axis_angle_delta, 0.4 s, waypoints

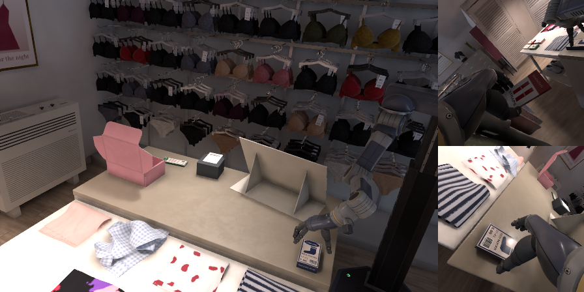R 629 -313 64, -1 0 -100, 17 -99 0, 96, tips 15 -12 123, 21 105 124, 4 106 125, -12 107 121, -28 104 102. L 407 116 236, 34 -6 -94, -93 16 -34, 50, tips 15 -13 124, 20 -78 125, 4 -78 125, -12 -76 121, -28 -90 109. Base. Camera 1558 -164 820, -78 -48 -41, -55 83 7

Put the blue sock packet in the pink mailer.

right position: 0.0 -0.1 -4.3; rotation: 0.18 -0.98 -0.11 0.2; thumb: 0.0 0.0 0.0; index: 0.0 0.1 0.0; middle: 0.0 0.0 0.0; ring: 0.0 0.0 0.0; little: 0.0 0.0 0.0
left position: 0.0 0.0 0.0; gripper: 3.5; thumb: 0.1 -1.4 -0.1; index: 0.1 0.8 -0.1; middle: 0.0 0.4 -0.1; ring: 0.0 0.1 0.0; little: 0.0 0.0 0.0
base: 0.0 0.0 0.0
